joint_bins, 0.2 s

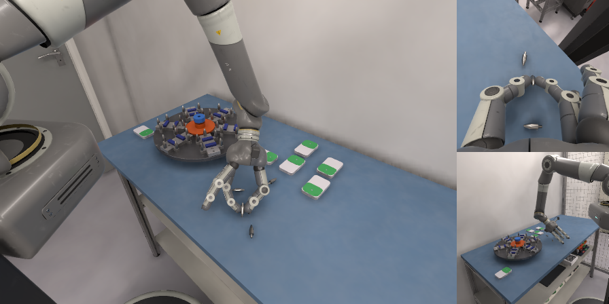R joints 29 65 -10 97 -36 66 -143, 292 -316 34, -69 1 -73, -18 97 18, 5, tips 0 -15 175, 30 99 175, 0 13 177, -30 94 176. Torso joints 940. Base. Camera -147 -376 556, 78 16 -61, 17 -98 -5

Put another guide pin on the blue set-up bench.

128 131 128 125 128 128 129 0 128 128 128 128 128 128 128 128 128 128 128 128 128 128 128 128
